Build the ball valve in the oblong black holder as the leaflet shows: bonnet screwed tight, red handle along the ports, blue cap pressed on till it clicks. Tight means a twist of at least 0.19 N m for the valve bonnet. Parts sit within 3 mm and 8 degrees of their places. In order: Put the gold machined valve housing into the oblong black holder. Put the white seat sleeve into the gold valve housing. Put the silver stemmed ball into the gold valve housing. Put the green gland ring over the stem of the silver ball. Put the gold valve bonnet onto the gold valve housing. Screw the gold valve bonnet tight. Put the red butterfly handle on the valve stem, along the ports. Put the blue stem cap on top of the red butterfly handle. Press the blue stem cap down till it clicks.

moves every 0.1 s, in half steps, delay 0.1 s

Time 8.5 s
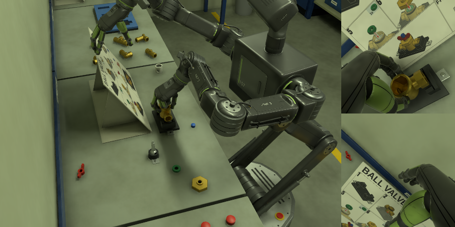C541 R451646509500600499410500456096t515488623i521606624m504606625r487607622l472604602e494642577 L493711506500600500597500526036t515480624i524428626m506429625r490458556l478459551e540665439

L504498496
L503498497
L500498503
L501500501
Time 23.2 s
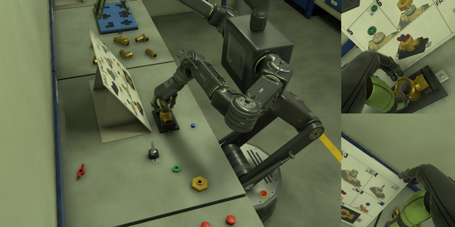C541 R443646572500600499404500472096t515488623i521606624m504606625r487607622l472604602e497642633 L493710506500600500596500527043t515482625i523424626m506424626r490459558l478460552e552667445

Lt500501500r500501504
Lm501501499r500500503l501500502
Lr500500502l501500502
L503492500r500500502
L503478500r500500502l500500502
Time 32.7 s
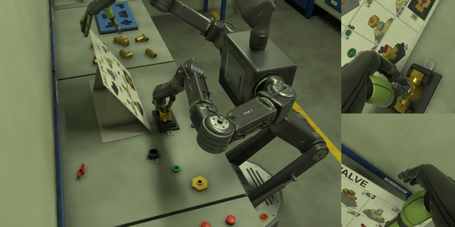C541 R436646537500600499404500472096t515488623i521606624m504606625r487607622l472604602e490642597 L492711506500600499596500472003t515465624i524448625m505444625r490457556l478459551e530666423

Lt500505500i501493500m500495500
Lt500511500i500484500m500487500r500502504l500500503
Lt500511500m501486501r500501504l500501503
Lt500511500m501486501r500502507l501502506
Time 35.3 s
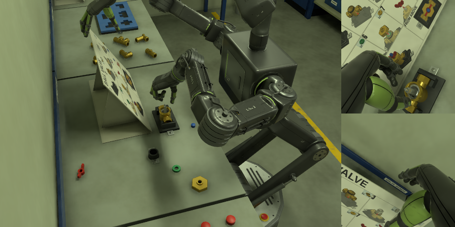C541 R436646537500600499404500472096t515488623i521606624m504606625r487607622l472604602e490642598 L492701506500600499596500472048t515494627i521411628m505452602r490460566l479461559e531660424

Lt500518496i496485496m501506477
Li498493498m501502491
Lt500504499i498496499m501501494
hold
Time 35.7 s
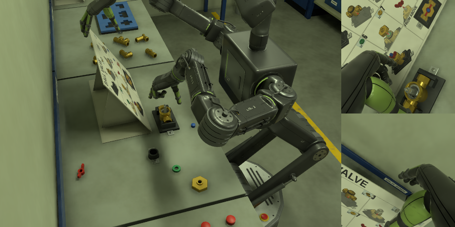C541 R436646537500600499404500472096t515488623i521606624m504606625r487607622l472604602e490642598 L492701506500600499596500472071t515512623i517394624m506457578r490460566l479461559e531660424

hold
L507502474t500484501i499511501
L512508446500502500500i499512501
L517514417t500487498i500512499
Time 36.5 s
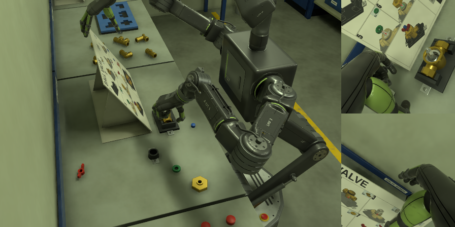C541 R436646537500600499404500471096t515488623i521606624m504606625r487607622l472604602e490642598 L497706475500600500595500469031t516486611i516422609m506457574r490460566l479461559e558669402

L523520377499504499500i500499500
L522524382t500497499i500502499m500500499r500500499
L520528390500502500500t500497499i500502500m500499500r499500500
L515534416500502500500t500498500
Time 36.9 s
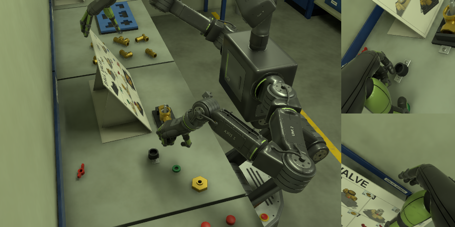C541 R436646537500600499404500472096t515488623i521606624m504606625r487607622l472604602e490642598 L502712449500600500594500467027t516483607i516424607m506457574r490460566l479461559e584676396

L511536447t501494498i501505499m500500498r500500498l500500498
L505522477t500499499i500501500m500501500r501500500l500500501
L501506496r500500501
Lt500502500m500500501
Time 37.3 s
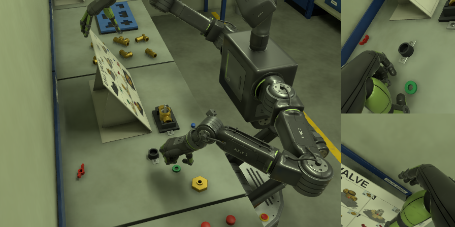C541 R436646537500600499404500472096t515488623i521606624m504606625r487607622l472604602e490642597 L503717442500600500594500467024t516481606i516426608m506457574r490460566l478461560e591678396

Li500499500
Ll501500500
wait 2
L502496504
hold
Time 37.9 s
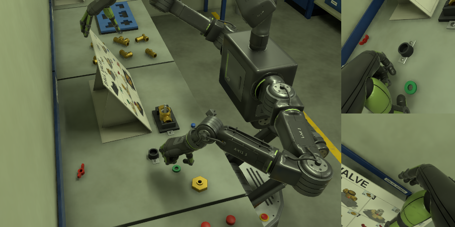C541 R436646537500600499404500471096t515488623i521606624m504606625r487607622l472604602e490642597 L503717442500600499594500467025t516481606i516425608m506457574r490460566l479461560e590678396

hold
hold
L500524503
L499550504
L502554504
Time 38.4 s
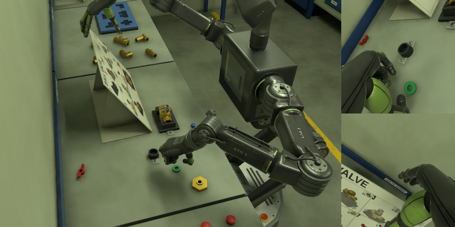C541 R436646537500600499404500472096t515488623i521606624m504606625r487607622l472604602e490642597 L503721442500600499594500467025t516481606i516425608m506457574r490460566l479461560e590679396

L502544504
L501526501
L501506501500502500500
hold
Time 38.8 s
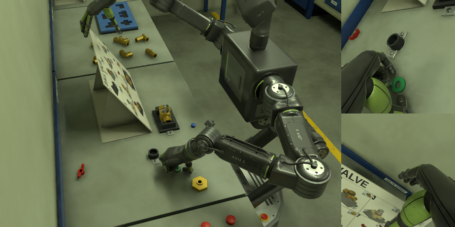C541 R436646537500600499404500472096t515488623i521606624m504606625r487607622l472604602e490642597 L503729442500600500594500466025t516481606i516425608m506457574r490460566l479461560e590680396

hold
Lt501496500i501505500
hold
Li500505500
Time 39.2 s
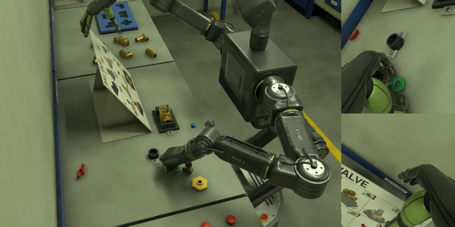C541 R436646537500600499404500472096t515488623i521606624m504606625r487607622l472604602e490642597 L503729443500600500594500466021t517479606i517429608m506457574r490460566l479461560e590680396

Lt500498500i500505500
Li500505500
Lt500497500i500505500
Lt501496500i501505500
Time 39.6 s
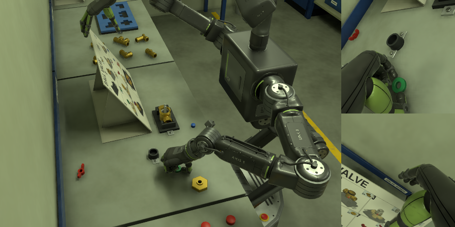C541 R436646537500600499404500472096t515488623i521606624m504606625r487607622l472604602e490642597 L503729442500600500594500466015t517476606i517434608m506457574r490460566l479461560e590680396

Lt501496500i501505500
Lt500500499i500502499l500500499
L501500501t500497499i501503498m500500497r500500497l500500497
L501502501t500497498
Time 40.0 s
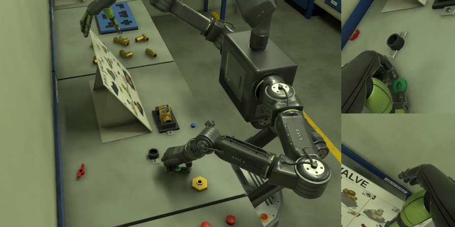C541 R436646537500600499404500472096t515488623i521606624m504606625r487607622l472604602e490642597 L503729442500600500594500466014t517475607i518436608m506457573r490460566l479461559e590680396

Lt500496499i501504499m500500497r500500497l501500497
Lm500500497r500500497l501499498
hold
Lm500500497r500500497l500500498
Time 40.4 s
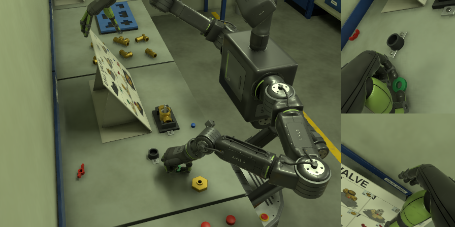C541 R436646537500600499404500472096t515488623i521606624m504606625r487607622l472604602e490642597 L503729442500600500594500466013t517474607i518435608m506456569r490460561l479460556e590680396

hold
Lm500500497r500499497l500500498
L500496503
L500482508
L499464521500498500500m500499498r500499499l500499499
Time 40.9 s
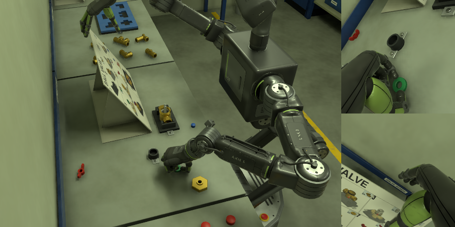C541 R436646537500600499404500472096t515488623i521606624m504606625r487607622l472604602e490642597 L503727443500600500594500466013t517474607i518435608m506456566r490459558l478460553e590680396

L493452548
L487448576499498501500
L484448594500496500500
L483450604500494500500
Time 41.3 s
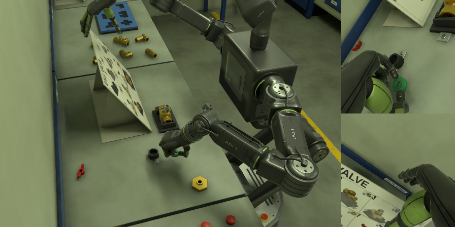C541 R436646537500600500404500472096t515488623i521606624m504606625r487607622l472604602e490642597 L500717458500600500595500468013t517474607i518435609m506455564r490458558l478459553e577678397

L483450607e384470531
L483450607500496500500e384458543
L483452607500496500500
L484452608500496500500
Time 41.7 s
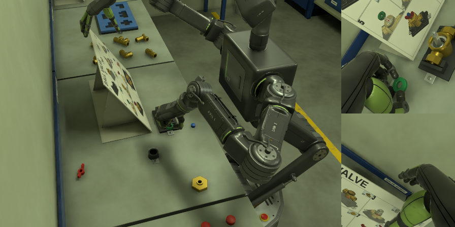C541 R436646537500600499404500472096t515488623i521606624m504606625r487607622l472604602e490642598 L496707481500600499596499471013t517474607i518435609m506455564r490458558l478459553e551670405

L484456605500496500500
L485466598501496501500
L490486578501496501500
L494506551
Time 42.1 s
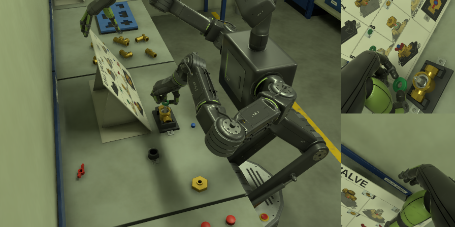C541 R436646537500600499404500472096t515488623i521606624m504606625r487607622l472604602e490642598 L493700502500600499597499474013t517474607i518435609m506455564r490458558l478459553e532663421

L497508524
hold
hold
L504498498
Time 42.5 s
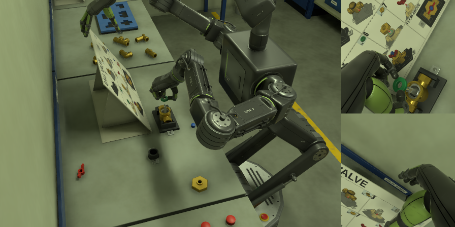C541 R436646537500600499404500471096t515488623i521606624m504606625r487607622l472604602e490642598 L492701505500600500597500475013t517474607i518435609m506455564r490458558l478459553e530663424

L503502500e503494500
L501520499
L503536497
L503542497
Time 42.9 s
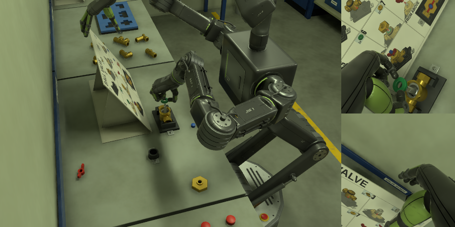C541 R436646537500600499404500472096t515488623i521606624m504606625r487607622l472604602e490642598 L492706505500600500597500475013t517474607i518435609m506455564r490458558l478459553e530665423

L503538500
L503534500
L501528501
L503516500
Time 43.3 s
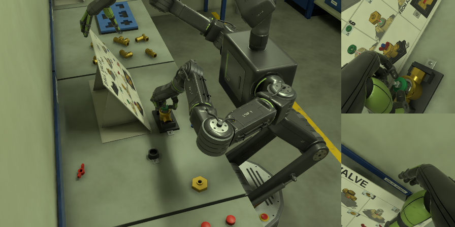C541 R436646537500600499404500472096t515488623i521606624m504606625r487607622l472604602e490642598 L492714505500600500597500475013t517474607i518435609m506455564r490458558l478459553e529670423

hold
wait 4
L501498499
hold
hold
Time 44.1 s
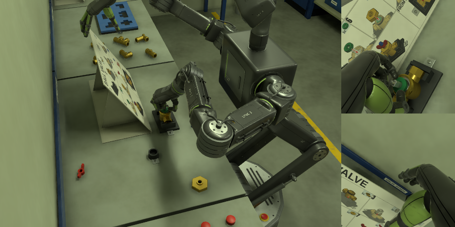C541 R436646537500600499404500472096t515488623i521606624m504606625r487607622l472604602e490642598 L492714505500600500597500475013t517474607i518435609m506455564r490458558l478459553e529670423

Li500504498
Lt500499499i500501499
Lt500501500i500499500
Lt499504500i500497500
Lt500506501i500495500
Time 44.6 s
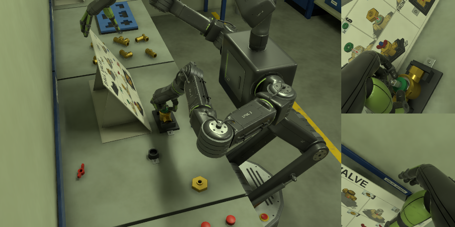C541 R436646537500600499404500472096t515488623i521606624m504606625r487607622l472604602e490642598 L492714505500600500597500475014t517474607i518434608m506455564r490458558l478459553e529670423

Lt499506500i499492499m500501504r500500502l501502502
Lm500500506l500501504
Lt500501499m500500506r500501506
L501496499m500500506l500500503
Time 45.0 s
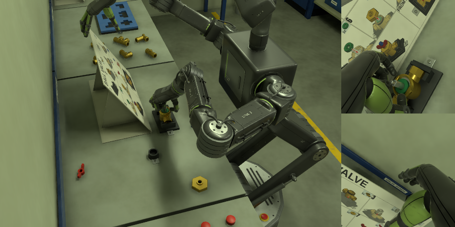C541 R436646537500600499404500472096t515488623i521606624m504606625r487607622l472604602e490642598 L492714505500600500597500475024t516481607i517426608m506456569r490459560l478460555e529670423

L501488499r500501505
L501476499i500501500r500500502l500500502
L503462500m500500501r500500502
L503450500l501500501
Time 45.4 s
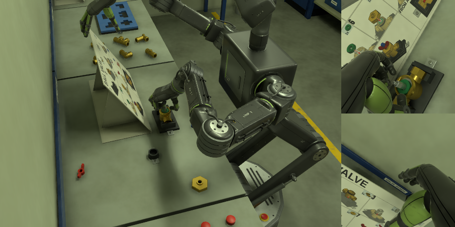C541 R436646537500600499404500472096t515488623i521606624m504606625r487607622l472604602e490642598 L492711504500600500597500475024t517480606i517426608m506456574r490460565l478460558e530667423

L503448500
L503454500l501501501
L501472499
hold
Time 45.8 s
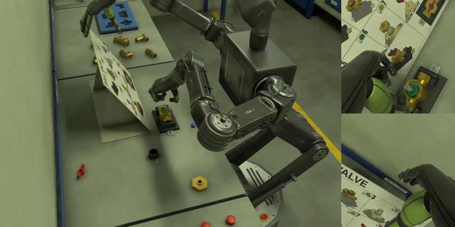C541 R436646537500600499404500472096t515488623i521606624m504606625r487607622l472604602e490642598 L492701504500600500597500475024t517480606i517427607m506456574r490460566l479461559e530663423

hold
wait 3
Lt500501504i499496506m500500505
Lt501509513i501486515m499498521
L503498500t502520517i502475516m498477542
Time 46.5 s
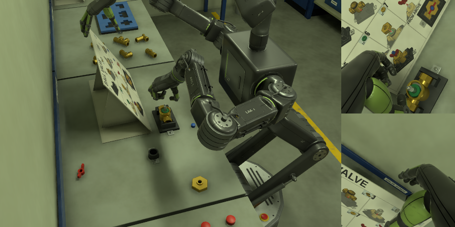C541 R436646537500600499404500472096t515488623i521606624m504606625r487607622l472604602e490642598 L492701504500600500597500475026t517481609i516424612m506457577r490460566l479461560e531663423

Lt498528511i504475508m500445543
Lt498522503i506487502m501447527
Lt498512499m502463507
Lt499504499i503497500m501484500
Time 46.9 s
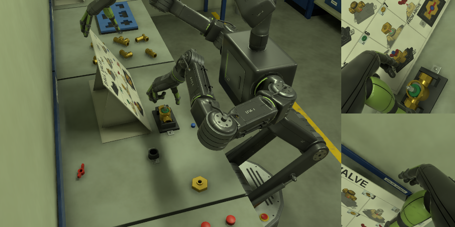C541 R436646537500600499404500472096t515488623i521606624m504606625r487607622l472604602e490642598 L492701504500600500597500475094t516510623i522396625m506404626r490460566l479461560e531663423

hold
hold
hold
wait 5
L509500481500498500500t500490502i500508502m500506500
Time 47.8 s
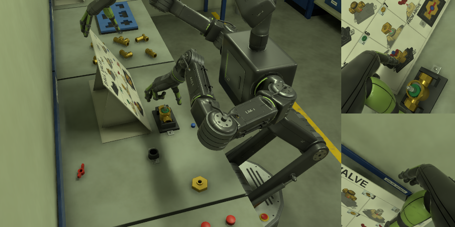C541 R436646537500600499404500472096t515488623i521606624m504606625r487607622l472604602e490642598 L492701504500600500597500475096t515512623i523394624m506394625r490460566l479461560e531663423

L520502458t500489502i500515501m500512500e534500466
L529504434500496500500i500514501m500512500
L535506415t500495500i500504499m500510500
L540508401500496500500t500496500i500502500m500505500
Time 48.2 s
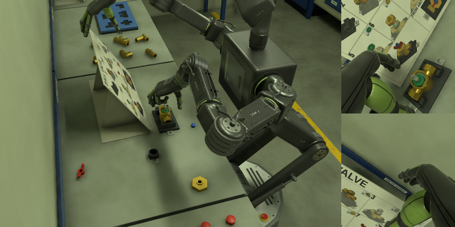C541 R436646537500600499404500472096t515488623i521606624m504606625r487607622l472604602e490642598 L496702494500600500597500477079t515501625i523409626m506406625r490460566l479461560e542665412

L542508392500494500500t500496500m500503500
L544508391499494499500t500498500
L542508389499494499500t500494500i500504500m500504500r500500497l500500498
L542508392t500499500i501500500m500501500r500500499l500499500
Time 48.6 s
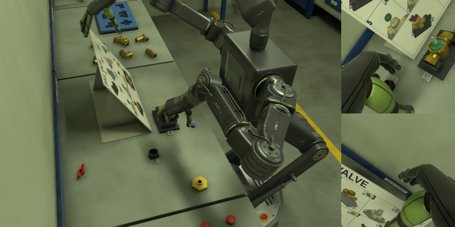C541 R436646537500600499404500471096t515488623i521606624m504606625r487607622l472604602e490642598 L505704470500600500598500481072t515497625i523410626m506410625r490460566l479461559e570672398

L544508391500496500500t500494500i500502500m500503500r500500499l500500499
L544506391500494500500t500501500i500499500m500498500r500500501l500500501
L544508391499494499500r500500501
L540512395499494499500
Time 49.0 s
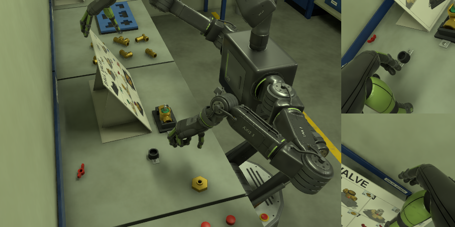C541 R436646537500600499404500471096t515488623i521606624m504606625r487607622l472604602e490642598 L515706445500600500599500484067t515494625i523411626m506412625r490460565l479461559e600676397

L536518405499494501500
L527526430t500501500e569508517
L518532457499498499500e541508511
L508520480e520504505
